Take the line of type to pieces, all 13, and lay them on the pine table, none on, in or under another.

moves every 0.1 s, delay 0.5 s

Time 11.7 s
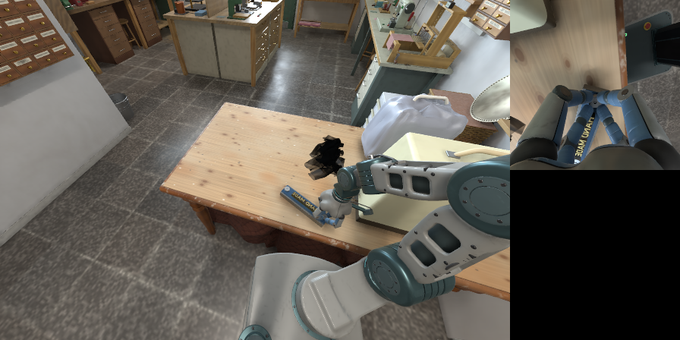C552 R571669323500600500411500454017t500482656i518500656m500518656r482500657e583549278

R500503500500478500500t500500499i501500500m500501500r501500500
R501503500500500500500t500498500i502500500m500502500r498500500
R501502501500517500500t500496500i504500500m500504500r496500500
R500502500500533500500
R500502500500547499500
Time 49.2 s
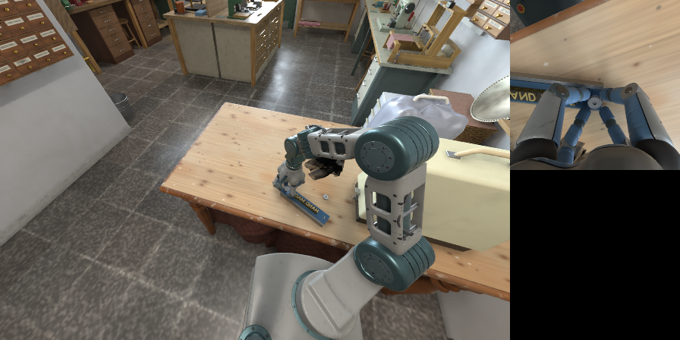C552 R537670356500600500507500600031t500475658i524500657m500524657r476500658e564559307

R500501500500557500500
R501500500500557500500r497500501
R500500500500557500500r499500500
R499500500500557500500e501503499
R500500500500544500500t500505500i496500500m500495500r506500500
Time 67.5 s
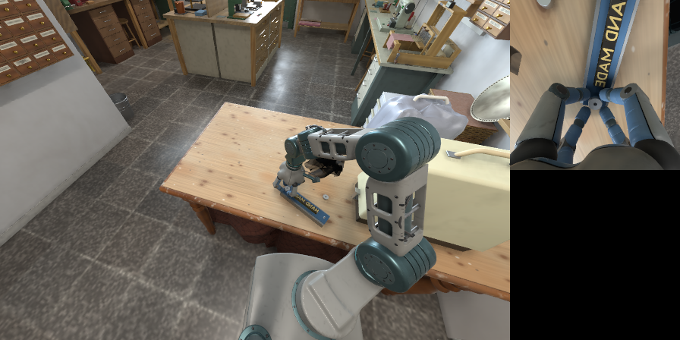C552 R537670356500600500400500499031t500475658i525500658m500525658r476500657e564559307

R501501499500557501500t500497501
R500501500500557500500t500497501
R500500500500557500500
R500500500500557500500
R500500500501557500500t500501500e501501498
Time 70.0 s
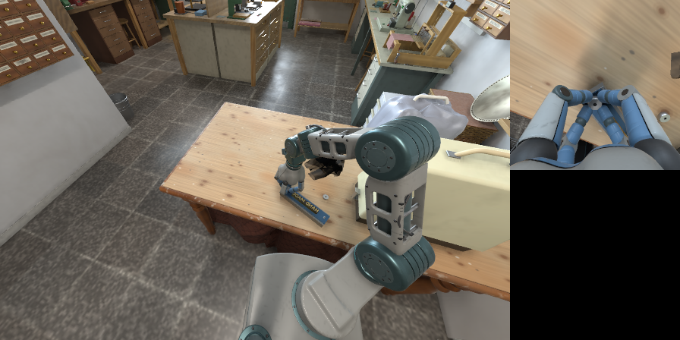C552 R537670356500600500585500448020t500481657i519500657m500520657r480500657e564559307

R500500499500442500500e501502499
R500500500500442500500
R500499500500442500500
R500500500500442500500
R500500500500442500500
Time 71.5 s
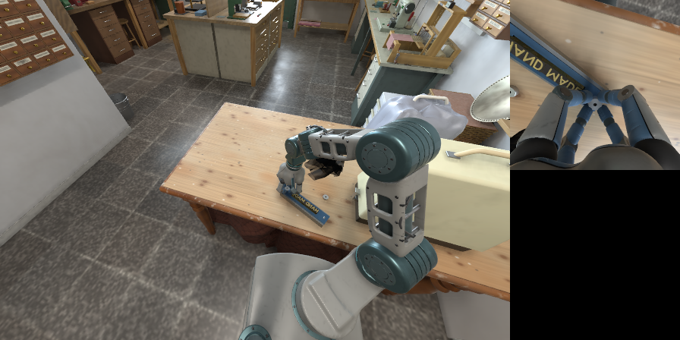C552 R536670356500600500421500562019t500481657i519500657m500520657r481500657e564559307

R500500499500443500500e502503498
R500500500500442500500
R500500500501442500500
R500500500500442500500
R500499500500442500500
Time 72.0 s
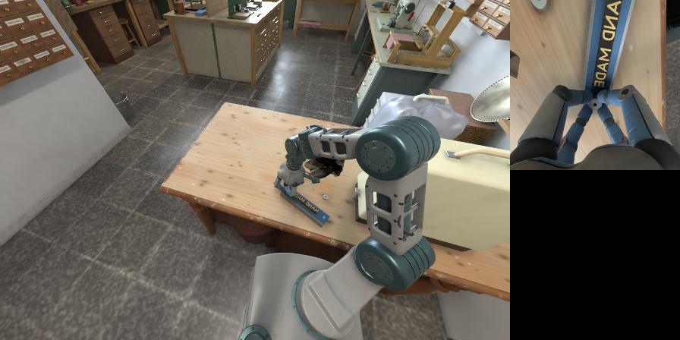C552 R537670356500600500407500462019t500481657i519500657m500519657r481500657e564559307

R500499500500455500500
R500498499500478500500
R500496499500494500500
R500493499
R500489500
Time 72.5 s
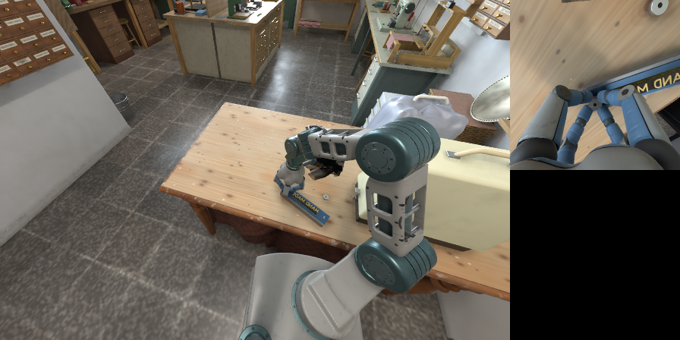C552 R537670356500600500486500401019t500481657i519500657m500519656r481500657e564559307

R500486500
R500488501
R500494500
hold
hold
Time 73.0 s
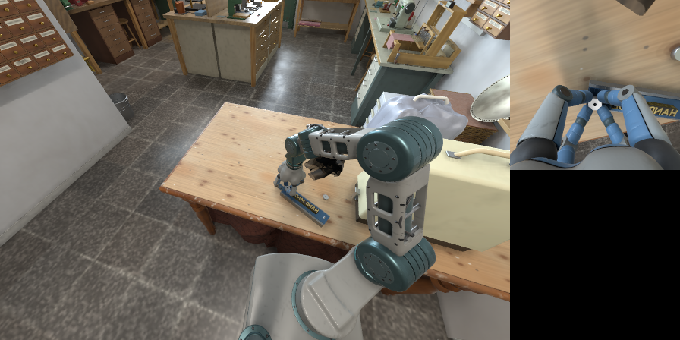C552 R537668355500600500517500401019t500481657i519500657m500519656r481500657e565558305

R493500507500508500500
R485500515500517500500
R476501523500527500500
R472503527500535500500i485501493m501484492r515501493
R473511526501539500500e479517525
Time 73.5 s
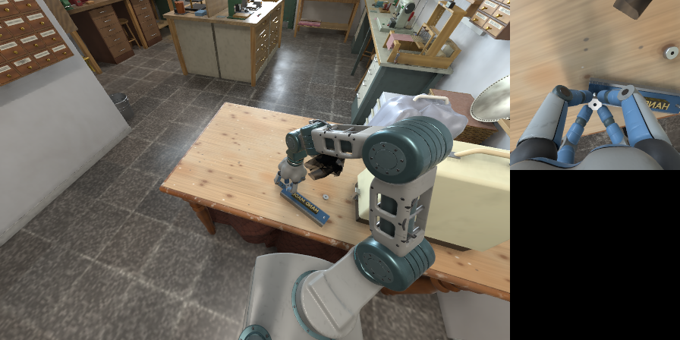C552 R537664355500600500517500401019t500481657i519500657m500519656r481500657e565557304

R479521520500538500500
R489526511500531500500
R496525504501523500500
R500520500501513500500
R501514499
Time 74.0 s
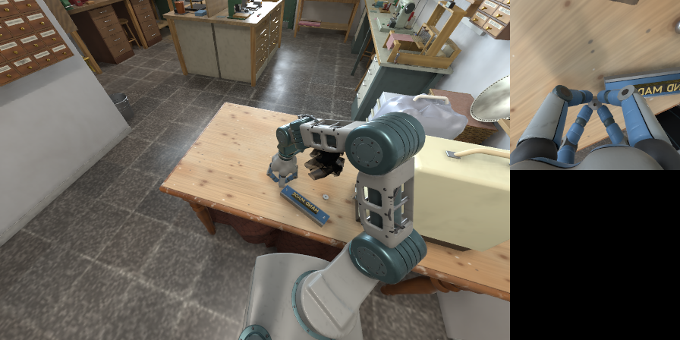C552 R526665365500600500474500404019t500481657i519500657m500519656r481500657e557562315

R501507500
R500502500
hold
hold
R500501500t500505498i492500496m500491496r507500496
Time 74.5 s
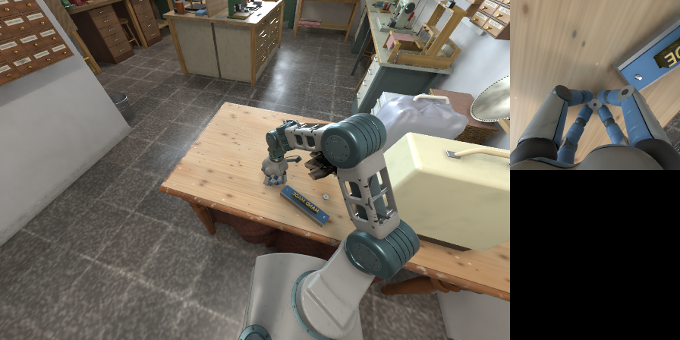C552 R522677369500600500436500423019t500481657i519500657m500519656r481500657e552568321

Rt500500501i499500500m500501500r499500500
Rt500498500i502500500m500502500r498500500
R500499500t500496500i504500500m500504500r496500500
R500488500t500493500i506500500m500505500r495500500
R502475499t500498500i502500500m500502500r498500500
R508465493t500488500i512500500m500512500r488500500
R516465485500501500500t500483500i517500500m500516500r483500500
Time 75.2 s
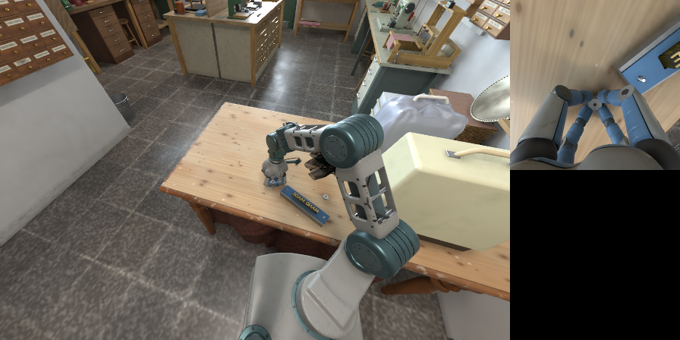C552 R522677370500600500436500423021t500481657i520500657m500521657r479500657e552568321

R527477474500508500500
R535490465499517500500i510500500m500509500
R540498461499527500500
R540500462500535500500
R537500464499538500500m500501500
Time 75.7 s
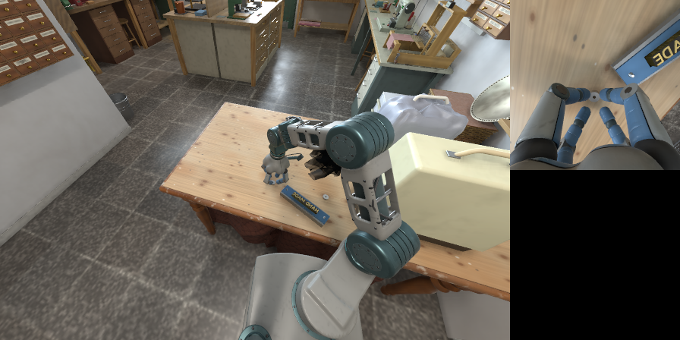C552 R524667368500600500436500423039t500471657i528500657m500529657r471500657e557561314

R533500468499538500500
R527502474499531500500
R520503481499523500500
R511502490499512500500
hold
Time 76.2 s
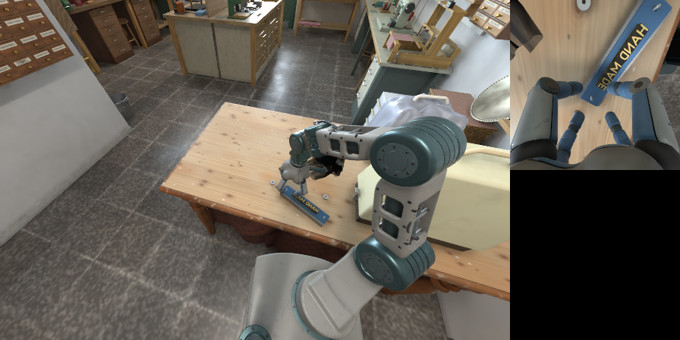C552 R543663350500600501409500458063t500459657i541500657m500541657r459500657e571553296

hold
hold
R500510500500500500500e498505502
R500518499
R501519499
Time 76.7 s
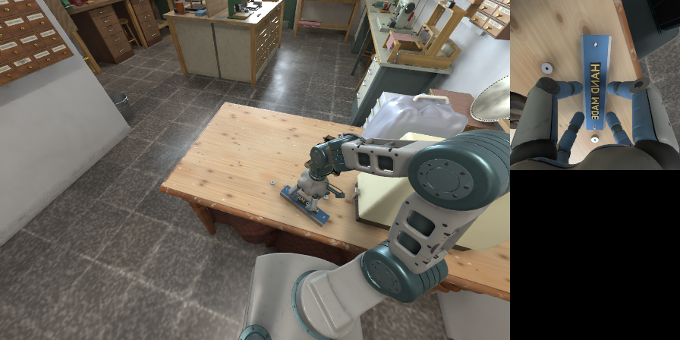C552 R554663339500600500400500498064t500458657i541500657m500541657r459500657e576551289

R500514500t500506500i494500500m500495500r505500500
R500508500t500512500i488500500m500489500r512500500
Rt500512500i488500500m500489500
Rt500512500i488500500m500489500r512500500
Rt500503499i496500499m500497499r503500499
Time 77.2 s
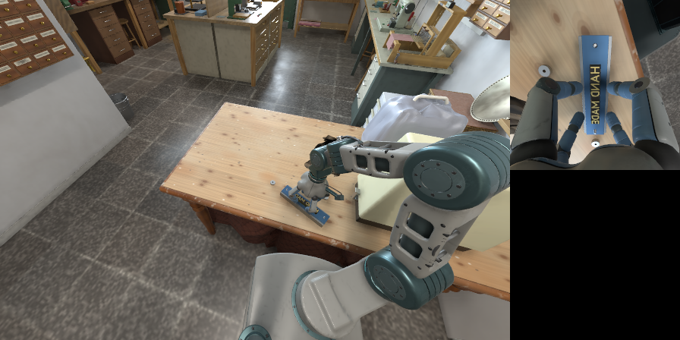C552 R554668339500600500400500498064t500458657i541500657m500541657r459500657e574554292

Rt500508496i488500495m500489495r510500495
R500503500t500512494i481500492m500482492r517500492
Rt500514494i479500491m500480492r520500492
R500501500
R500499500
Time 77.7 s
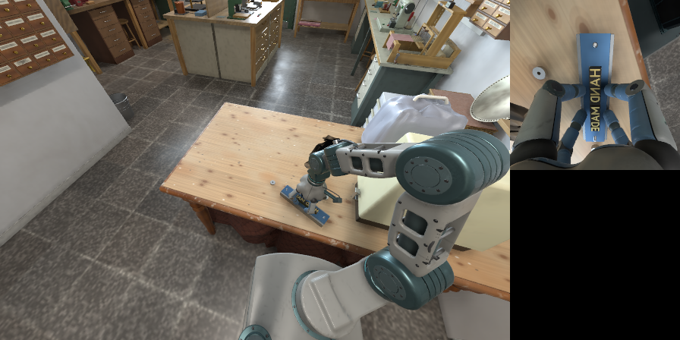C552 R554670339500600500400500498051t500466659i535500659m500535659r465500659e574554293

R500497500
R500493500
R500489500
R500486500
R500485500
R500486500
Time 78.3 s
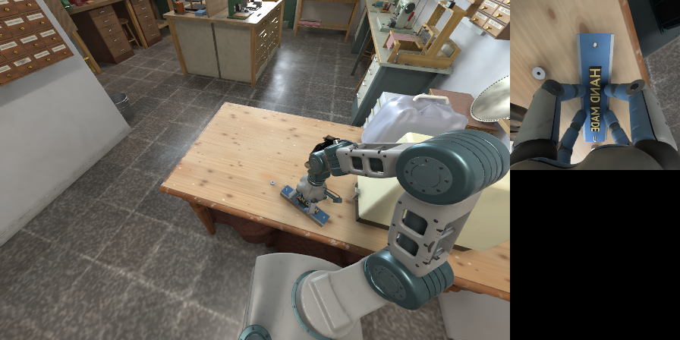C552 R554670339500600500400500498051t500465658i535500658m500535658r465500658e574554292

R500490500
hold
hold
R500499500
hold
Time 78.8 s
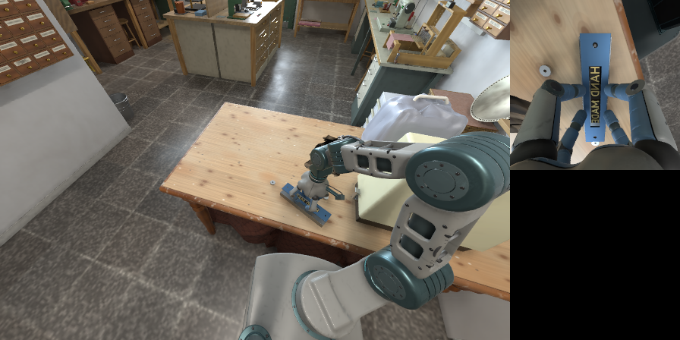C552 R554664339500600500400500498051t500465658i535500658m500535658r465500658e576552288

R499499502
R496499511
R492500521
R487500533
R483499541
R481499546
R480500547
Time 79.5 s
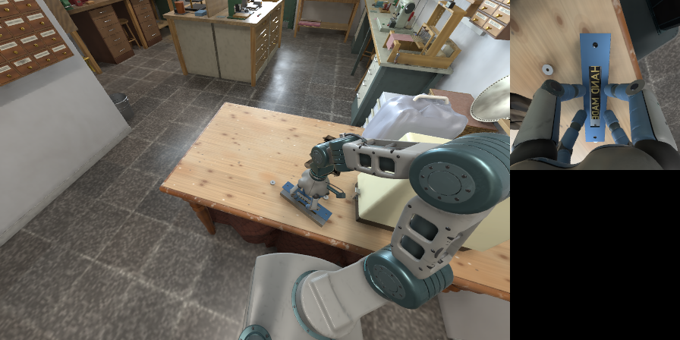C552 R553663341500600500400500498051t500465658i535500658m500535658r465500658e576552289

R481500548
R481499548
R481499548
R481502546
R483510541
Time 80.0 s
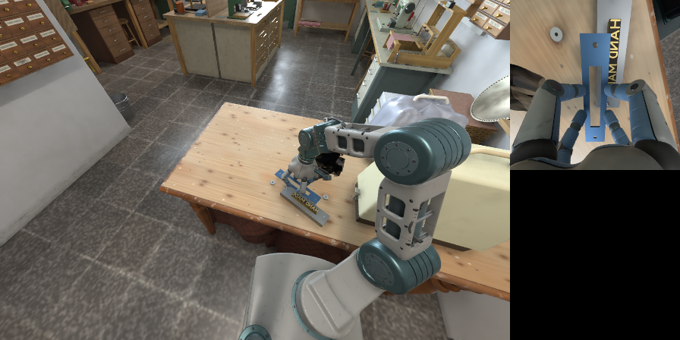C552 R545663362500600499400500498051t500465658i535500658m500535658r465500658e568558307

R486519533
R492526519e491520519
R498527506e496516511
R501522499e499511505
R500515499
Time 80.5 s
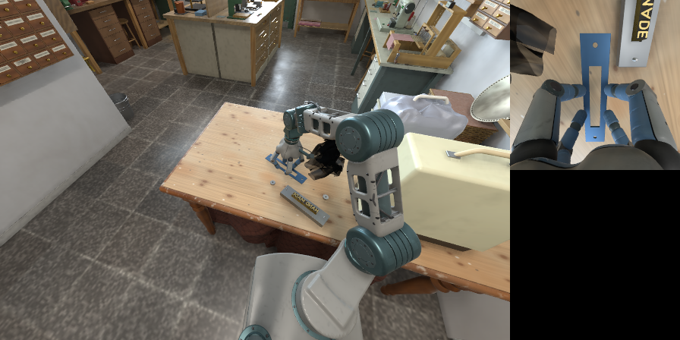C552 R535664386500600499400500498051t500465658i535500658m500535658r465500658e559567326

R500508499
hold
hold
R500500500
hold
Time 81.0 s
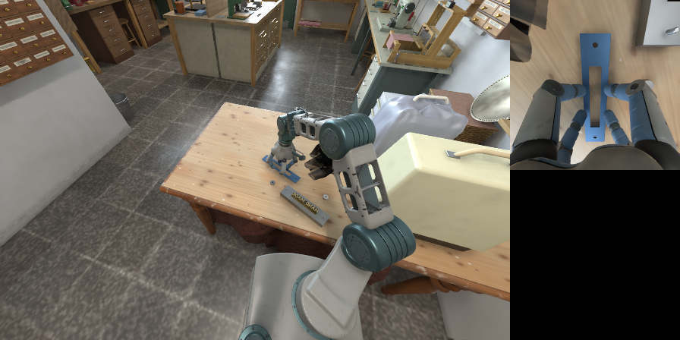C552 R533677391500600500400500498051t500465658i535500658m500535658r465500658e556575333

Rt500512496i482500493m500483494r517500494
Rt500504498i492500496m500492497r507500497
Rt500495499i503500498m500503499r496500499
Rt500492500i507500500m500507500r492500500
R500493500t500491500i508500500m500508500r491500500
R500480500t500495501i506500501r494500501
R503469494m500503500
R510465482
R517472468t500501500
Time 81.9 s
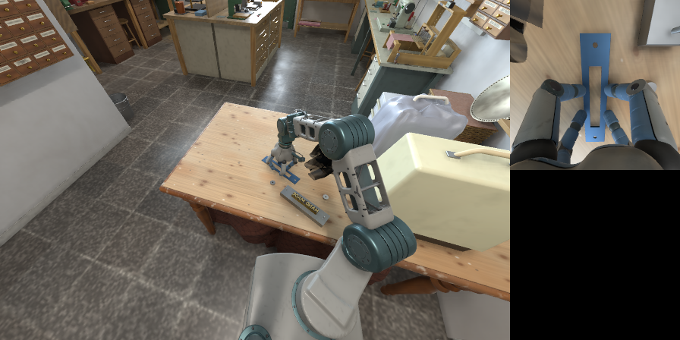C552 R533677391500600500400500498053t500464657i536500657m500536657r464500657e556575333

R522485457m500499500r501500500
R523496453
R523500454
R520500461
R515500469
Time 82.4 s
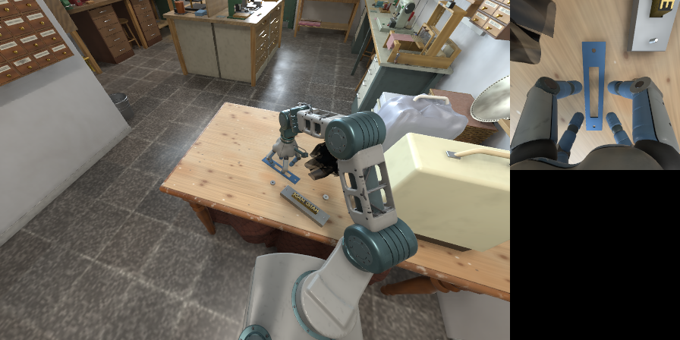C552 R536665386500600501400500498067t500457658i543500658m500543657r457500658e561566323

R510500480
R504500491
R501500498
hold
hold
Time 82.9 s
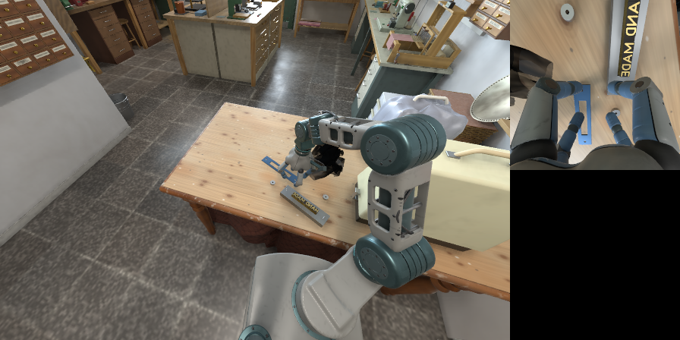C552 R547663364500600501400500498066t500458658i543500658m500542657r458500658e569557306

Rm500501500r499500500
Rt500493502i511500502m500508502r489500502
Rt500476504i538500502m500524504r466500504
Rt500460502i559500494m500540502r438500493
Rt500459498i561500486m500543498r437500484
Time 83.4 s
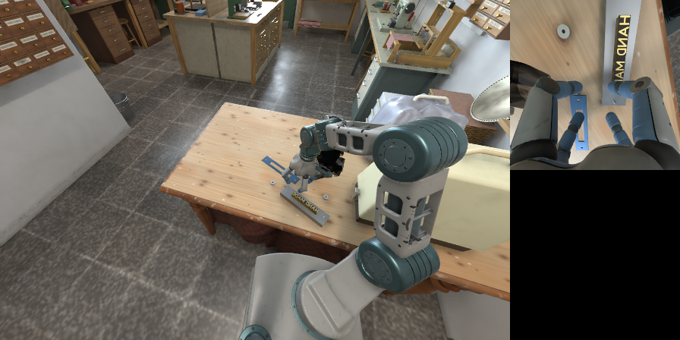C552 R548663360500600500400500498066t500458658i543500658m500542657r458500658e570557304

Rt500471495i543500484m500531496r454500482
Rt500486497i524500487r478500487
Ri514500490r488500491
Rt500499500i510500491r491500492
R501500499500499500500t500506500m500494500
R503501494500496500500t500512500m500488500
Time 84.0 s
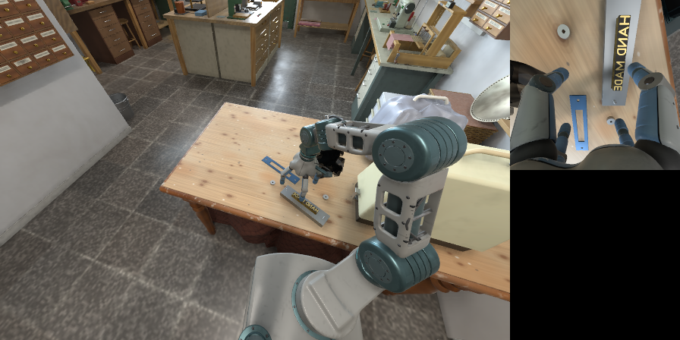C552 R548663360500600500400500498149t500415660i602500653m500583660r397500653e570557304

R506501489500493500500m500488500
R509501482500488500500t500510499m500489499
R511501477500484500500t500510500m500489500
R514502472500482500500t500511500m500489500
R515502470500482500500t500512500m500488500
